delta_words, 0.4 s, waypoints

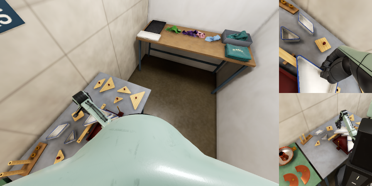R -404 748 278, 29 95 -12, -87 31 39, 0, tips 21 46 148, 31 62 150, 10 63 149, -13 52 67. Base. Camera 1666, 0 84 54, 100 0 0

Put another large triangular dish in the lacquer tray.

R right 23 up 1 near 37 cw 25t505534484i496484493m497487493r500500500 B500500500
